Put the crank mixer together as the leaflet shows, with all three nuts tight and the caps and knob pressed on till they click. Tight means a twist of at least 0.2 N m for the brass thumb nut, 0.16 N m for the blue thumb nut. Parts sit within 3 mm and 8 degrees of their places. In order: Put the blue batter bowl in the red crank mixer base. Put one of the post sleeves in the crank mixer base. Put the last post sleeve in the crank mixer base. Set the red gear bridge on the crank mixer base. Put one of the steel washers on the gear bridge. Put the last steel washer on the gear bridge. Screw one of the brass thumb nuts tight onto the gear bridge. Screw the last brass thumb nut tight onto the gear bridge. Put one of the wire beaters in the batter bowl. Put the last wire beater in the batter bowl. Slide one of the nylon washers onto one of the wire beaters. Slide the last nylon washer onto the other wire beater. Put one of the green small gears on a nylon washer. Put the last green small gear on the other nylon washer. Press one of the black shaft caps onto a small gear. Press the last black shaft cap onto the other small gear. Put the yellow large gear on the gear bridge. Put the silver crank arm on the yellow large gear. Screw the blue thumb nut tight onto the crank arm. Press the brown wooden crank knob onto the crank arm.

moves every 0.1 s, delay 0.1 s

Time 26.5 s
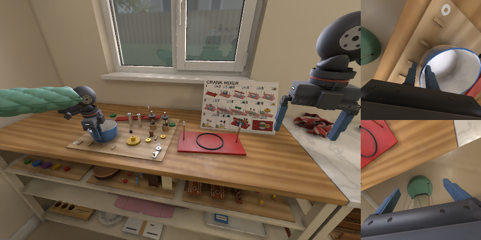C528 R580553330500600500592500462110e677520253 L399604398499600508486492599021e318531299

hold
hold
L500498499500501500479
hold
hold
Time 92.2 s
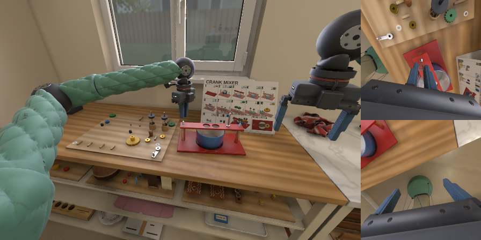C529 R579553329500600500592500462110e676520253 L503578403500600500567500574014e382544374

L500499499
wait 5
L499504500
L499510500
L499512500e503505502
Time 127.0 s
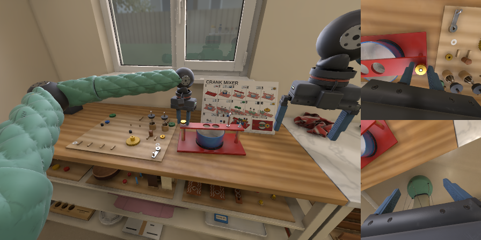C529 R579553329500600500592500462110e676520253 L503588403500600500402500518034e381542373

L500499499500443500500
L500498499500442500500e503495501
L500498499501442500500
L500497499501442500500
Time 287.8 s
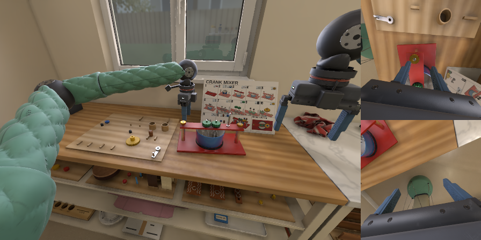C529 R579553329500600500592500462110e676520253 L501581408500600500538500593051e380542373

L444506510500508500500
L444508511500508500500e464510478
L445509510500508500500e466508477
L445510510500508501500
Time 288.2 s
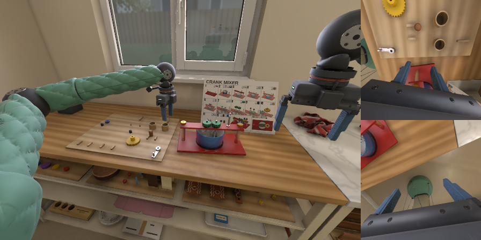C529 R579553329500600500592500462110e676520253 L478585413501600500548500588051e363546363

L446511509500507501500
L446512509500507500500
L446515510500507500500
L447516510500508500500e475508476
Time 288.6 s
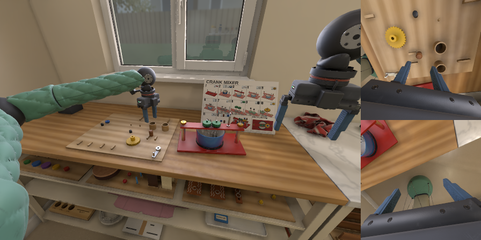C529 R579553329500600500592500462110e677520253 L455591418501600500557500582051e349552351

L450518509500507501500e477507477
L450520508501507501500e480507478
L458521507501506500500
L466518506500505500500
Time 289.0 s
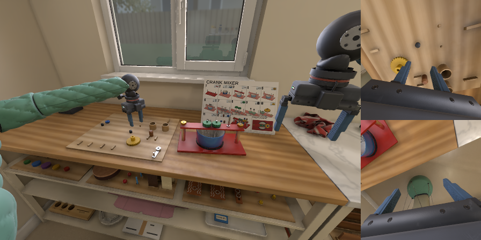C529 R579553329500600500592500462110e677520253 L435599422500600500565500576051e339554341

L477514503
L484510502500502501500
L492505501
hold
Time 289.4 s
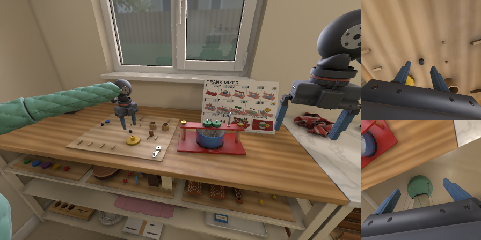C529 R579553329500600500592500462110e677520253 L428604424500600499568501574051e336556337

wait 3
L501498498
L502498498
hold
hold
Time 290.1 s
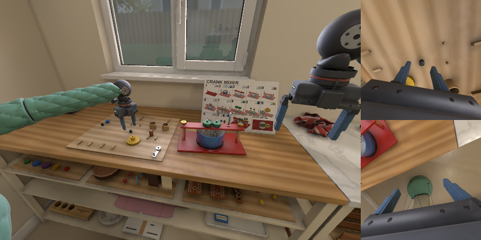C529 R579553329500600500592500462110e677520253 L428604424500600499567501574051e336556338

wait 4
L501504500501500499477
L501510500
L501513500
L501512500
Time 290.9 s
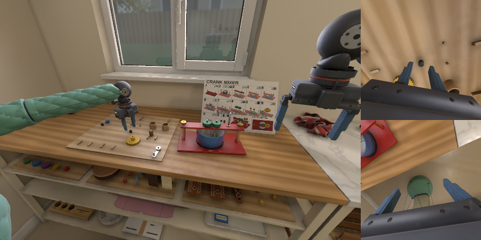C529 R579553329500600500592500462110e677520253 L429607424501600500568500574028e336557337

L501509499
L500506498
hold
hold
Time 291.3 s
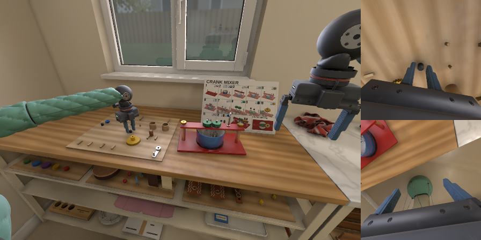C529 R579553329500600500592500462110e677520253 L429612424501600500568500574028e336558337

L501498499
hold
L501498499500500500481
L500498499
hold
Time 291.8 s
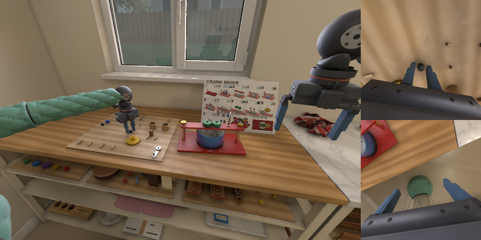C529 R579553329500600500592500462110e677520253 L429612424501600500568500574022e336558337

hold
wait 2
L501497499
L501492499
L500486499
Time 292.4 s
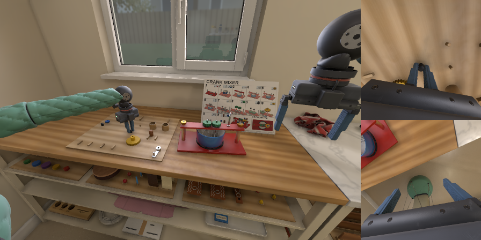C529 R579553329500600500592500462110e677520253 L429611424501600500567500574015e336557337

L500483499
L500483499
L501489499
hold
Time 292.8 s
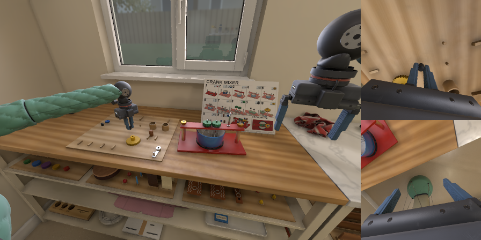C529 R579553329500600500592500462110e677520253 L429605424501600500567499574015e336557338

hold
hold
L510496496
L521493494e512496515
L534489492e517495521
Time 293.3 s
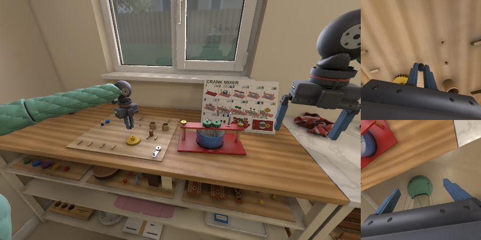C529 R579553329500600500592500462110e677520253 L431605424501600500567499574015e338556339

L541484490e522492525
L548480488
L552476488
L553475487
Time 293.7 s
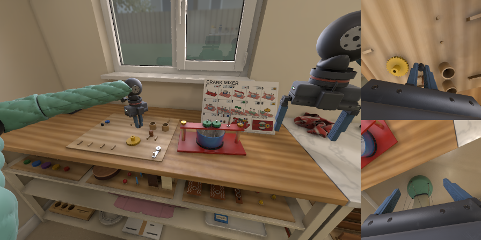C529 R579553329500600500592500462110e677520253 L448599420500600500567500574015e346553349

L554475486
L554475487e537487532
L555475487
L553476487
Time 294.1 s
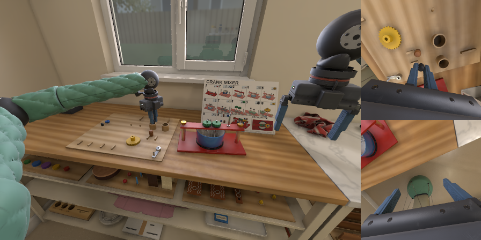C529 R579553329500600500592500462110e677520253 L470590415500600500567500574015e359548360

L554477487
L554478487e545488529
L555478487e548486528
L555479487e549487526
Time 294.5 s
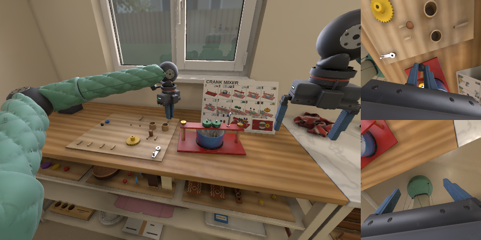C529 R579553329500600500592500462110e676520253 L492581410500600500567500574015e375543370

L556481486e551490525
L556484486e552490523
L554487486e551490520
L548491488
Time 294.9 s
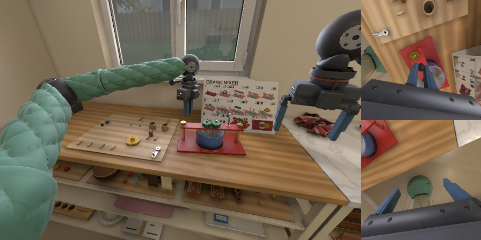C529 R579553329500600500592500462110e676520253 L515574404500600500567500574015e395538379

L540495490
L530498492
L520500495
L509500497
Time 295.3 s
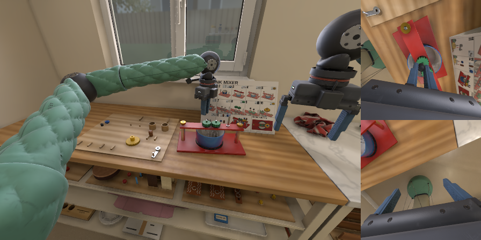C529 R579553329500600500592500462110e676520253 L530573401500600500567500574015e406536383

L503500498
hold
hold
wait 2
L498499499
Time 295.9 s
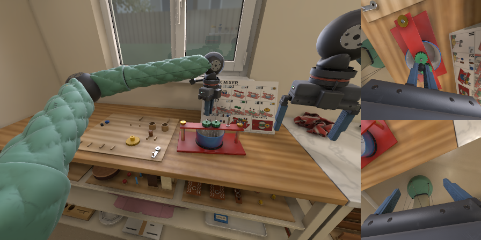C529 R579553329500600500592500462110e676520253 L531573400501600500568500574015e407537383

hold
L498499500
hold
hold
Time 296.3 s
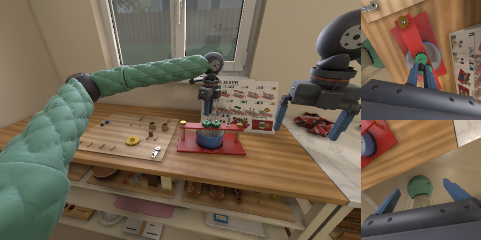C529 R579553329500600500592500462110e676520252 L531574400501600500567500574015e407537383

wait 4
L499505499
L498511500e504506502
L498514500e504506502
L499510500500500500500
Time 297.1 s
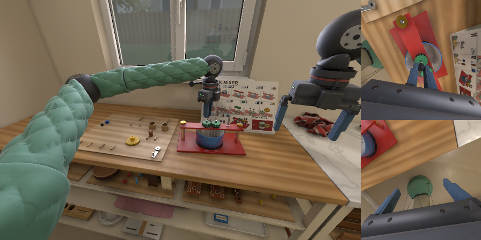C529 R579553329500600500592500462110e676520253 L531578401500600500567500574015e406538383

L499505499
L499501499
hold
hold
L500500499
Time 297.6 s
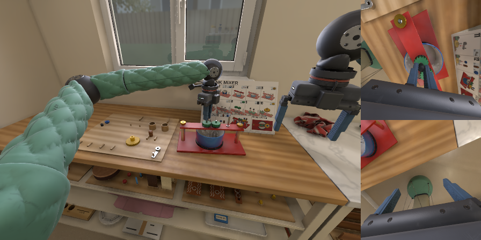C529 R579553329500600500592500462110e676520253 L531579401500600500568500574015e406539383

L500501499
L500502499
L499503500
L499505500
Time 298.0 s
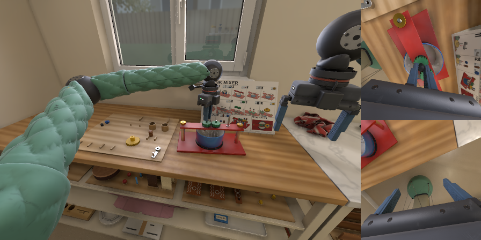C529 R579553329500600500592500462110e676520253 L531581401500600500568500574015e406539383

L499506499
L500507499
L500506499
hold
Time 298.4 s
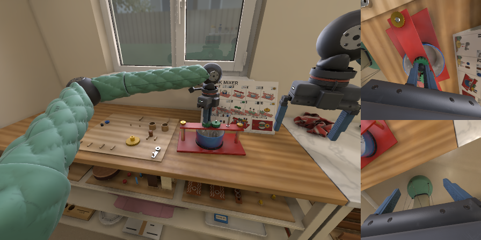C529 R579553329500600500592500462110e676520253 L531583401500600500568500574015e406541383

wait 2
L499501499
L499499499
L499497499
L499496499
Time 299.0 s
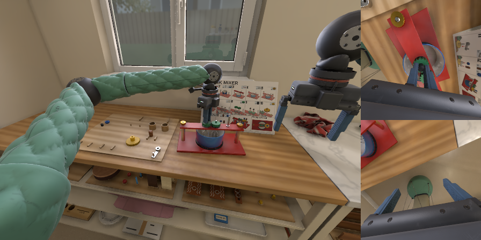C529 R579553329500600500592500462110e676520253 L531583401500600500568500574015e406541383

L499495499
hold
hold
hold
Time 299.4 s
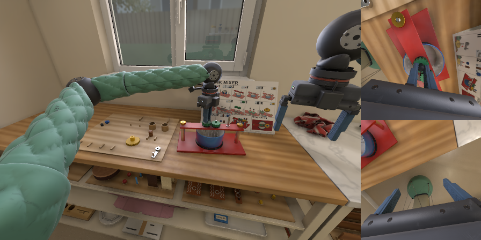C529 R579553329500600500592500462110e676520253 L531582401500600500568500574015e406541383

L500500499
L500501499
L499501499
hold
hold
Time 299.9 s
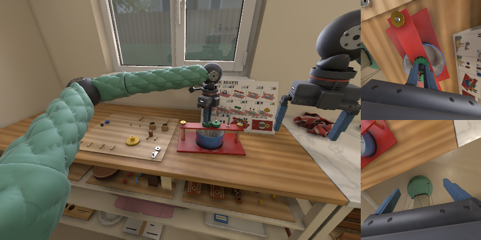C529 R579553329500600500592500462110e676520252 L531583401500600500568500574015e406541383

hold
L500499500500500500514
L500499500500500500509
hold
L499498499
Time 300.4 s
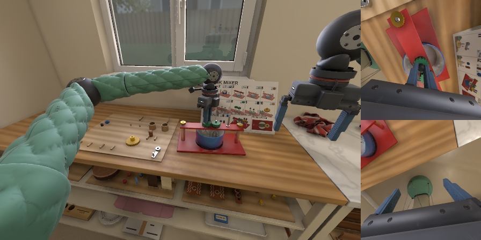C529 R579553329500600500592500462110e676520253 L531583401500600500568500574023e406541383

hold
hold
hold
hold
L499491499500500500504
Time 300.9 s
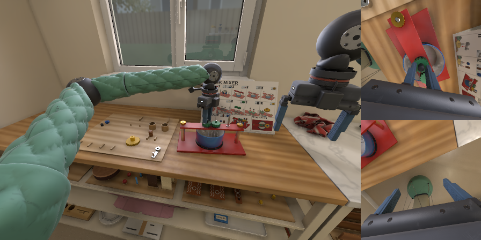C529 R579553329500600500592500462110e676520253 L531583401500600500568500574024e406541383

L498484500
L492482501500501500500
L483487503500502500500e492497497
L471492507500504500500e481501494
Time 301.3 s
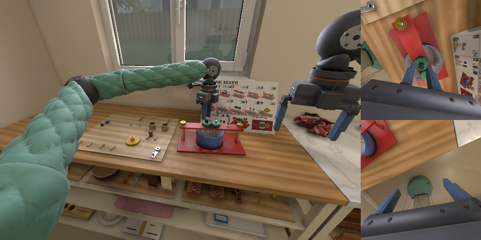C529 R579553329500600500592500462110e676520253 L528578401500600500569500573028e404539382

L461496510500505500500e472504491
L453500512500506500500e465508488
L449502513500506500500e462511486
L447504513500507500500e461512484
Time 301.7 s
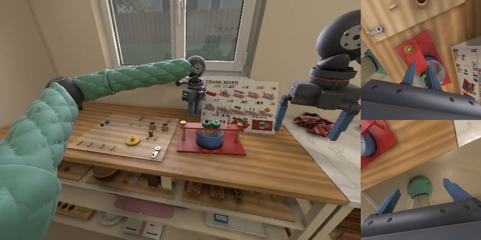C529 R579553329500600500592500462110e676520253 L510577407500600500574500567028e388541377

L446505514500507500500e463511483
L445507514500507500500e463510481
L446507513500507501500
L446508513500507501500
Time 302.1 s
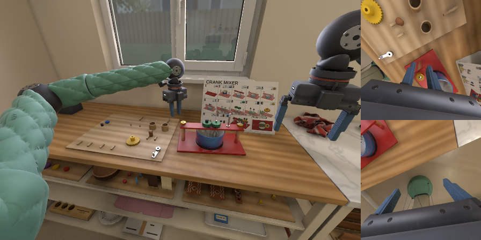C529 R579553329500600500592500462110e676520253 L488581413500600500581500559028e371544368

L448508513500507500500
L447508513501507500500
L449508513501506500500e474507480
L448509513500506501500e474507479
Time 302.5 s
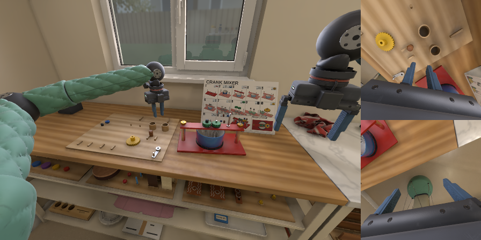C529 R579553329500600500592500462110e676520253 L466585419501600500586500551028e357549358

L448509513500507501500e477507480
L447510513500507500500e477508479
L449508513500507500500
L447509513500507500500
